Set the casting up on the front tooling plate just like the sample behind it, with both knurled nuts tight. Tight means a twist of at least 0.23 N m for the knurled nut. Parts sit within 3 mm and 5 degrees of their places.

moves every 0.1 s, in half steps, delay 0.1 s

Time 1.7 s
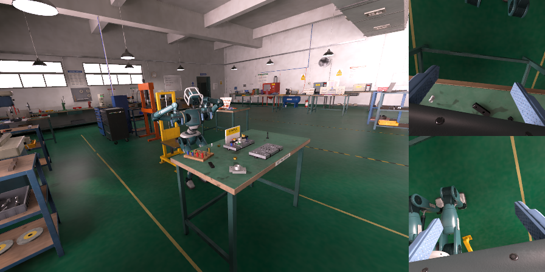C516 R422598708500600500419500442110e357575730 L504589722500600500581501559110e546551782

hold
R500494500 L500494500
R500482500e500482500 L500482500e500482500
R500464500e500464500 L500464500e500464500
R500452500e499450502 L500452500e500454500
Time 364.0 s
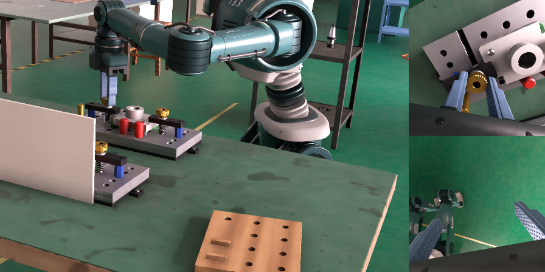C519 R464571777500600500480500598110e519550818 L451615632500600501542501409029e498567574

L499502498500614500500
L500500500500612500500
L500500500500604500500
L500500500500568500500
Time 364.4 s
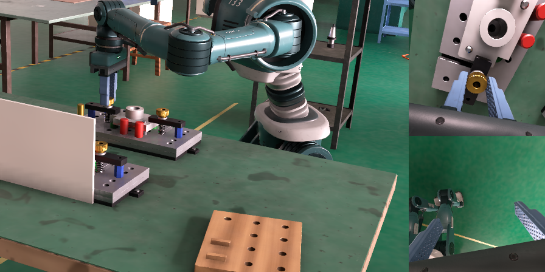C519 R464571777500600500480500598110e519550818 L451615632500600501463501407029e498567574

L500500500500526500500
hold
hold
L500500500500454500515
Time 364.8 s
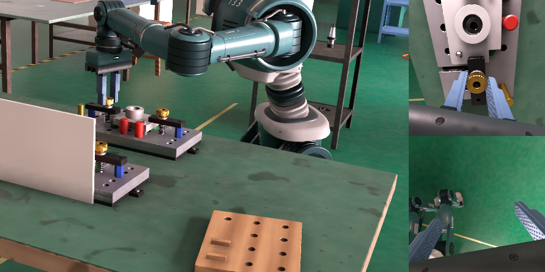C519 R464571777500600500480500598110e519550818 L451615633500600501436501423029e498568574

L500500500500408500508
L500500500500388500500e498492501
L498500501500388500500
L500498500500386500500
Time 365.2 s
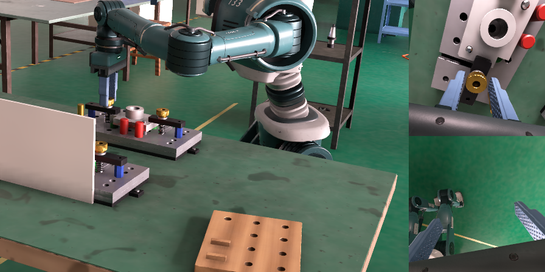C519 R464571777500600500480500598110e519550818 L450615632500600501483501401037e498567574

L500498500500386500500
L499500498500386500500
L499500498500388500500
L500500500500386500500
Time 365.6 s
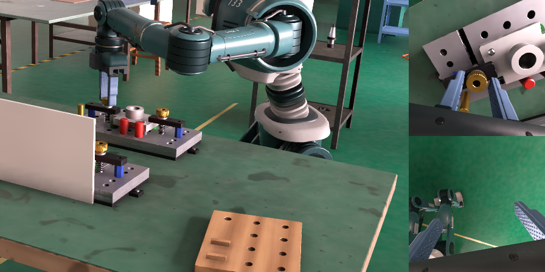C519 R464571777500600500480500598110e518550818 L450615632500600500561501420037e498567574

L502500499502388499500
L500500500502388499500
L500500500500386500500
L500500500500386500500e500494500
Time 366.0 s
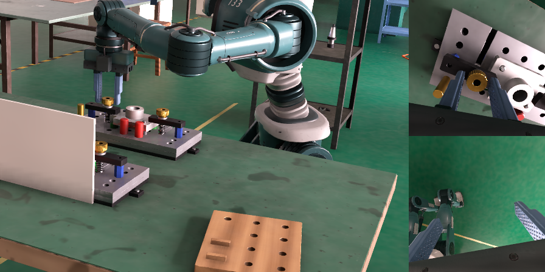C519 R464571777500600500480500598110e518550818 L451615632500600501599500490037e498568574

L500500500500388500500
L500500500500388500500
L500502500500388500500
L500502500500388500500
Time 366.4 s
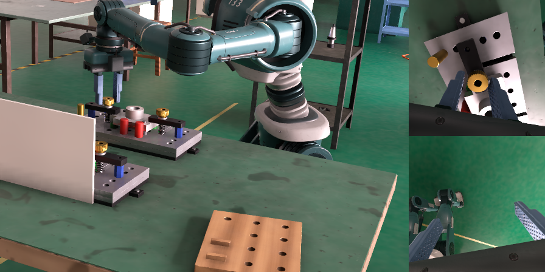C519 R464571777500600500480500598110e518550818 L451615632499600500575500566037e498567574

L500500500499388498500
L500500500499386498500
L500500500500388500500
L500500500500386500500
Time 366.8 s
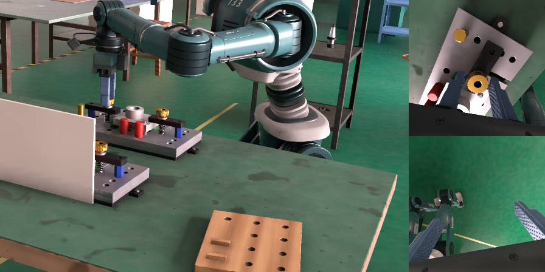C519 R464571777500600500480500598110e519550818 L451615632500600500503500600037e498568574

L501498502500388500500e503494496
L501500502500388500500
L498500501500388500500
L500500500500388500500
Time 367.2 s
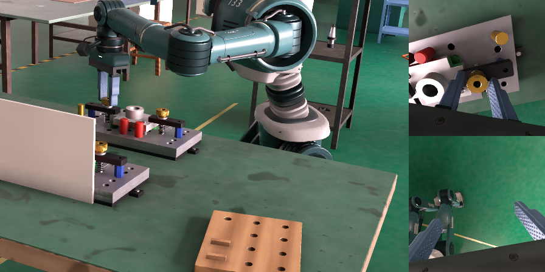C519 R464571777500600500480500598110e518550818 L451615633500600500429500570037e498568574

L500500500500388500500
L500500500500388500500
L500500500500400500463
L501500502500476500500
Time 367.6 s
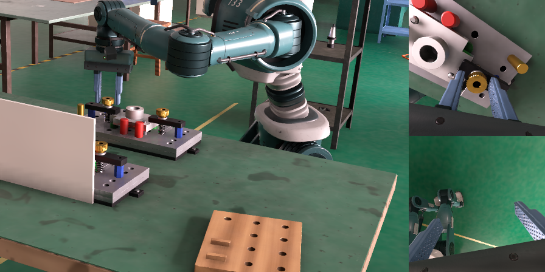C519 R464571777500600500480500598110e518550818 L451615633500600500400500496037e498568574

L501500502500562500500
L500500500500604500500
L500500500500614500500e500494500
L500500500500612500500
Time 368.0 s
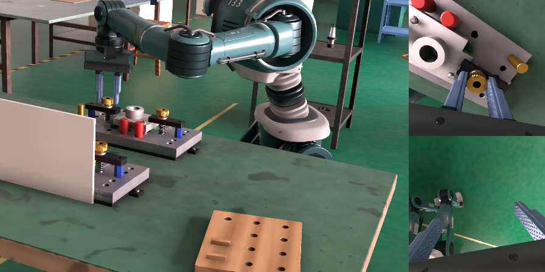C519 R464571777500600500480500598110e518550818 L451615633500600500402500517029e498569574

L500500500500612500500
L500500500500614500500
L502500499500614500500
L502500499500612500500
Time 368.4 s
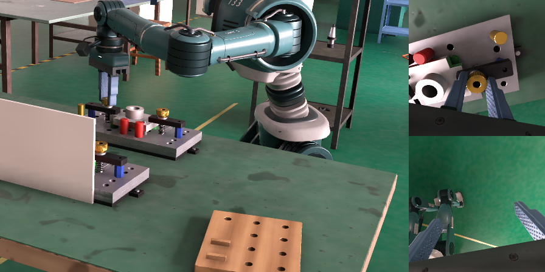C519 R464571777500600500480500598110e519550818 L451615633500600500446500584029e498568574

L502500499498614501500
L502500499498612501500
L501500497499614498500
L501500497499612498500
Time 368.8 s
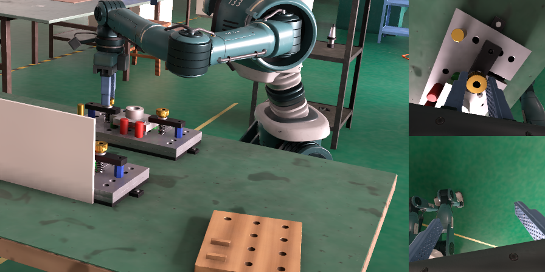C519 R464571777500600500480500598110e519550818 L451615633499600500525500597029e498568574

L499500498500614500500e498490501
L499500498498614501500
L499500498498612501500
L499500498498612501500
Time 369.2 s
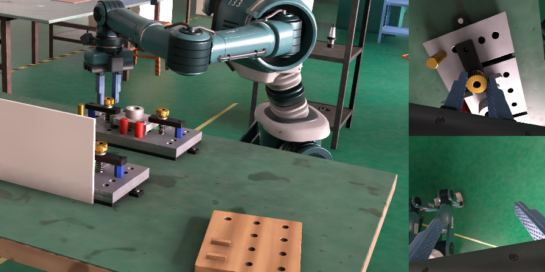C519 R464571777500600500480500598110e518550818 L451615632500600500588500548029e498567574

L499500498500612500500
L499500498500614500500
L500500500500614500500
L500500500499614503500
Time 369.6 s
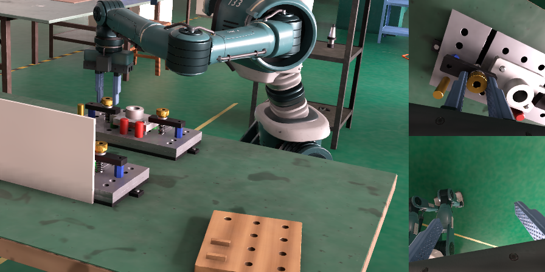C519 R464571777500600500480500598110e518550818 L451615632500600501595500469029e498567574

L498500501500612500500
L498500501500612500500
L500500500500612500500
L500500500501612502500
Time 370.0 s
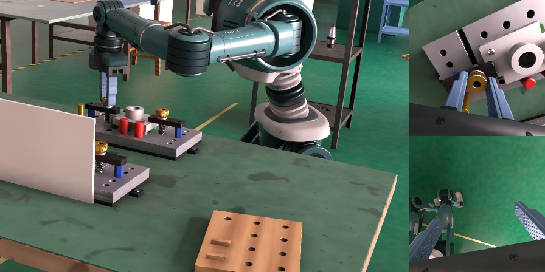C519 R464571777500600500480500598110e518550818 L450615632500600501542500409029e498568575

L500500500500614500500e503492496
L500500500500612500500
L500500500500604500500
L500500500500568500500
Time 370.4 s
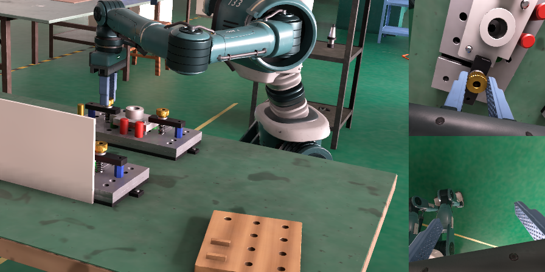C519 R464571777500600500480500598110e518550818 L450615632500600501463501407029e498567574

L500500500500526500500
hold
hold
L500500500500454500514
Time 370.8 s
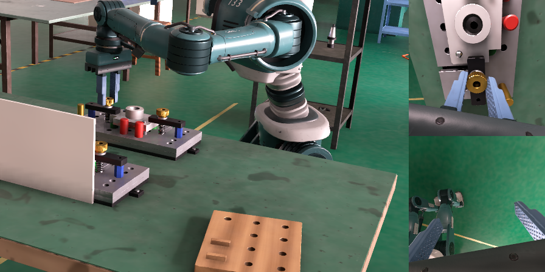C519 R464571777500600500480500598110e518550818 L450615632500600501437501423029e498567574

L500500500499410498508
L500500500499390498500
L502500499500386500500
L502500499500388500500
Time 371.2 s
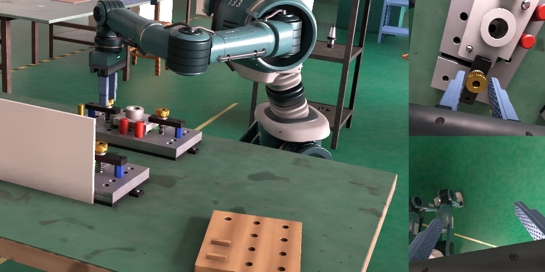C519 R464571777500600500480500598110e518550818 L450615632500600501484501401037e498567574

L500500500500388500500
L498500501500388500500e498492501
L498500501500388500500
L500500500500388500500
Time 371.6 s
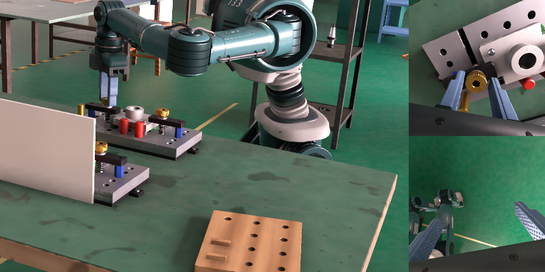C519 R464571777500600500480500598110e518550818 L450615632500600501561501421037e498567574

L500500500500388500500
L500500500500388500500
L500500500500388500500
L502500499500386500500
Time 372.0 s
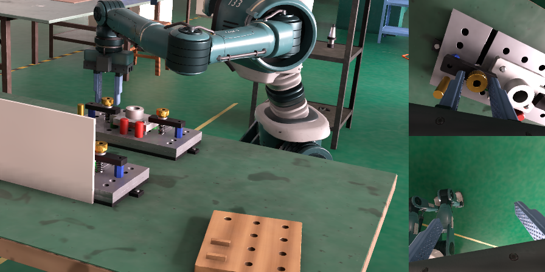C519 R464571777500600500480500598110e518550818 L451615632500600500599501490037e498567574

L502500499500386500500
L500500500500386500500
L500500500500386500500
L498500501500388500500
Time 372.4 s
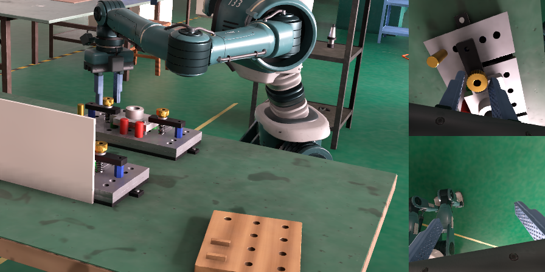C519 R464571777500600500480500598110e518550818 L451615632500600500575500566037e498568574

L498500501500388500500e503494496
L500500500500386500500
L500500500500388500500
L500500500500388500500
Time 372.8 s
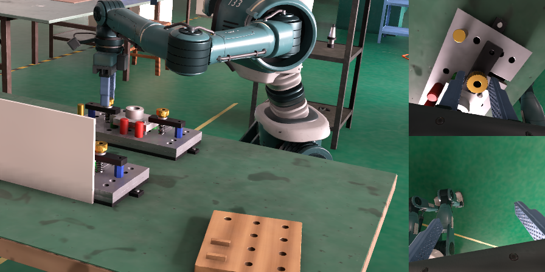C519 R464571777500600500480500598110e518550818 L451615632500600500503500600037e498567574

L500500500500386500500
L500500500500386500500
L500500500500388500500
L500500500500388500500
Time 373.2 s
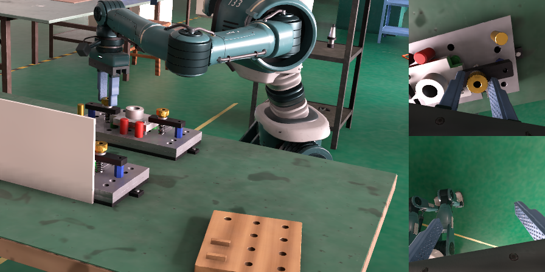C519 R464571777500600500480500598110e518550818 L451615632500600500429500570037e498568574

L501500502500388500500
L501500502500386500500e500498500
L500500500502402499463
L500500500502474499500
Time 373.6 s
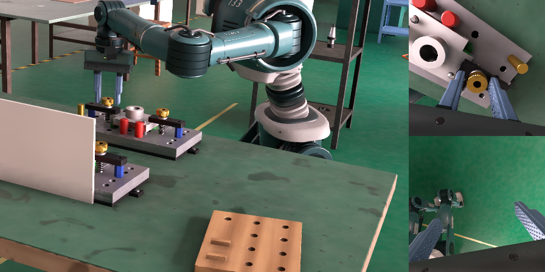C519 R464571777500600500480500598110e518550818 L451615633500600500400500496037e498568574

L500500500500554500500
L500500500500596500500
L500500500500604500500
L500500500500606500500
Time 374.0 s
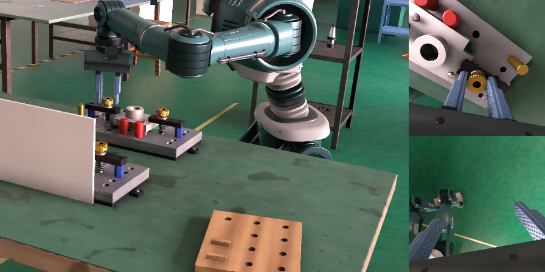C519 R464571777500600500480500598110e519550818 L451615633501600500401500513029e498568574

L500500500498604501500
L500500500498604501500
L500500500500604500500e503494496
L500500500500604500500
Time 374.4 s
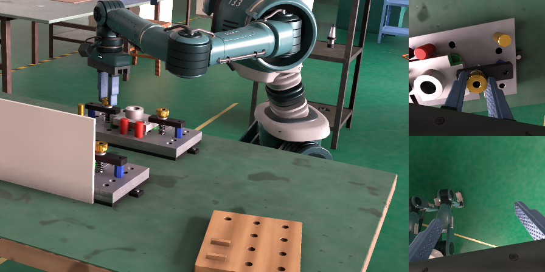C519 R464571777500600500480500598110e519550818 L451615633500600500438500578029e498569575

L500500500501604502500
L502500499501604502500
L501498497501604502500
L501498497500606500500
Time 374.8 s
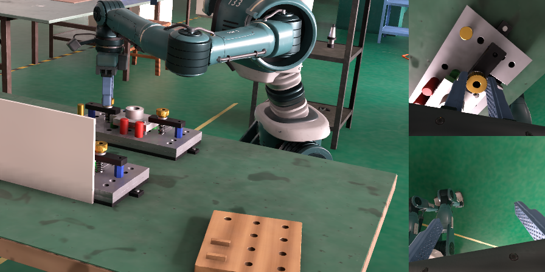C519 R464571777500600500480500598110e519550818 L451615633500600500508500600029e498568574

L501498497500604500500
L501498497500604500500
L501498497500604500500
L501498497500604500500e503492496
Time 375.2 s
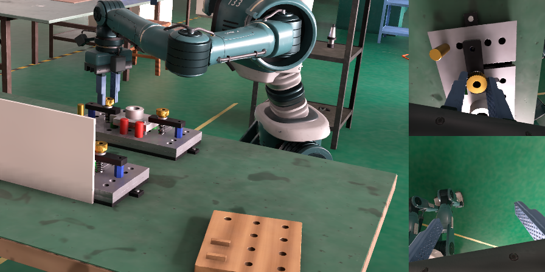C519 R464571777500600500480500598110e519550818 L451615633500600500574500567029e498568574

L501498497500604500500
L501498497500606500500
L501498497500598500500
L499500498500564500500
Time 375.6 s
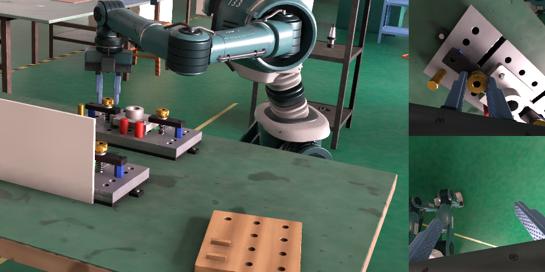C519 R464571777500600500480500598110e518550818 L451615632500600501600500498029e498567574

L499498498500526500500
hold
hold
L499498498500530500500
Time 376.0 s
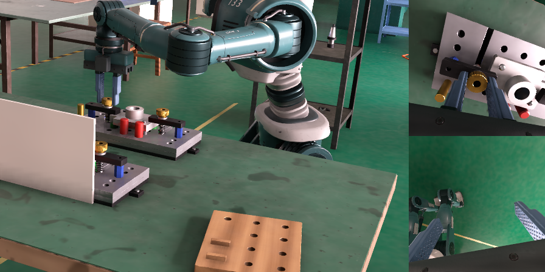C519 R464571777500600500480500598110e518550818 L451615632500600501596500471029e498567574

L499498498500558500500
L500498500501570502500
L500500500501570502500
L500498500500564500500
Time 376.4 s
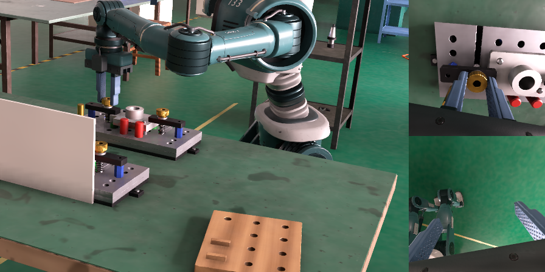C519 R464571777500600500480500598110e518550818 L451615632500600501582501442029e498568574

L500498500498552501500
L500498500500532500500
hold
hold
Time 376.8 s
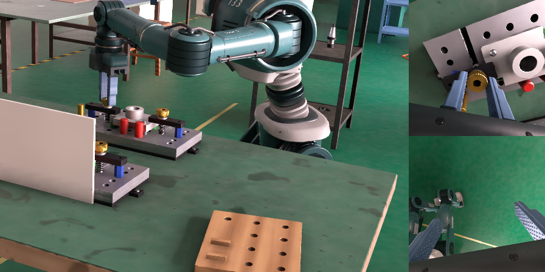C519 R464571777500600500480500598110e518550818 L450615632500600501556501417030e498568574

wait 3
L502498499
hold
hold
L502498499500500500517
hold
L500498500
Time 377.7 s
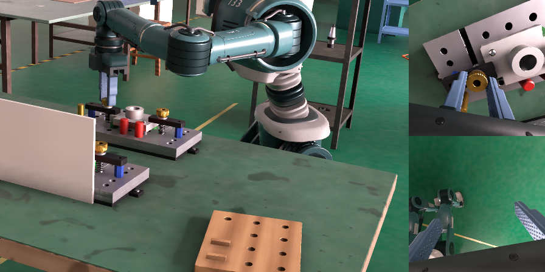C519 R464571777500600500480500598110e518550818 L450615632500600501555501417035e498568574

hold
L498488505
L495470512
L486448528500500500534
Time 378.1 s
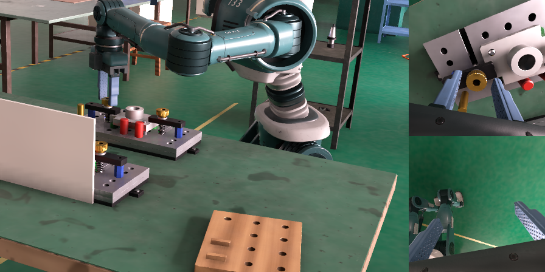C519 R464571777500600500480500598110e518550818 L450614632500600501555501417046e498567575

L473430546
L463420563
L459418567e454436567
L460418569e460426574
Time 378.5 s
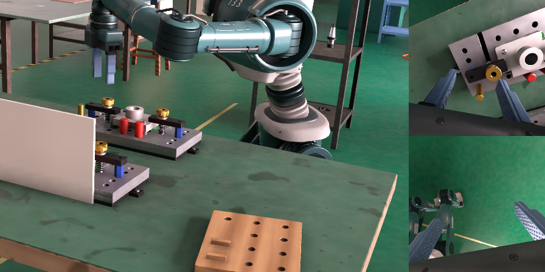C519 R464571777500600500480500598110e518550818 L445601641500600501555501417066e490561583

L462418570e469420578
L468428563e478430573
L471444547
L481466528
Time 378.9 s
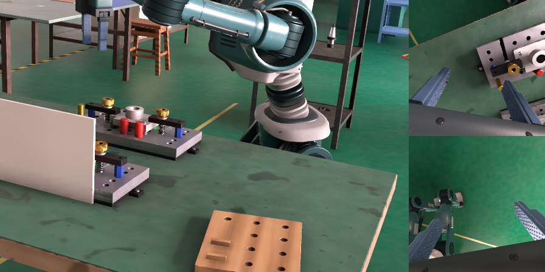C519 R464571777500600500480500598110e518550818 L437584656501600501555500417080e484545599

L490486512
hold
hold
hold
hold
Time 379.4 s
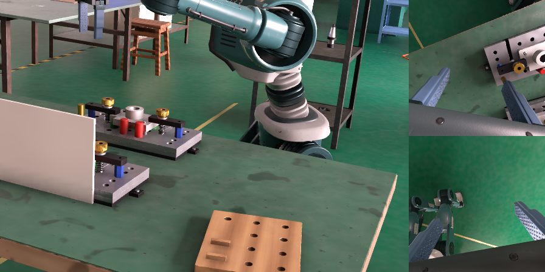C519 R464571777500600500480500598110e518550818 L435579659500600501555501417080e482542604

hold
L500502500
hold
hold
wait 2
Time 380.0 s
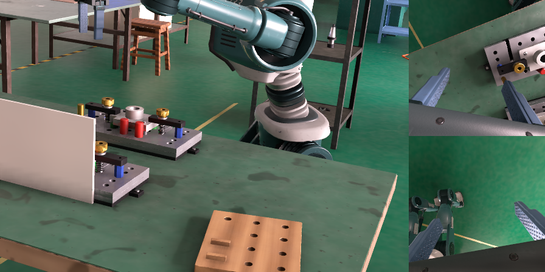C519 R464571777500600500480500598110e518550818 L435580659500600501555501417080e482542604

hold
hold
hold
hold
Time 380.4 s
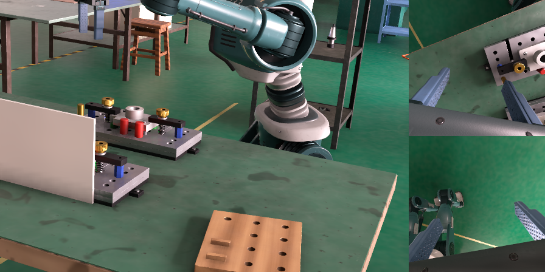C519 R464571777500600500480500598110e518550818 L435580659500600501555501417080e482542604

hold
hold
hold
hold
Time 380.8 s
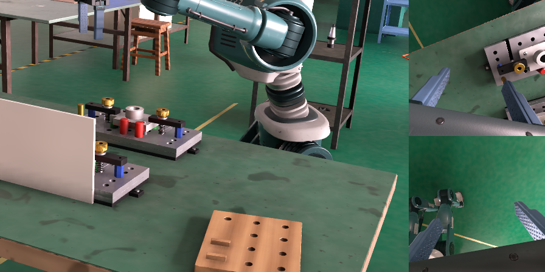C519 R464571777500600500480500598110e518550818 L435580659500600501555501417080e482542604

done
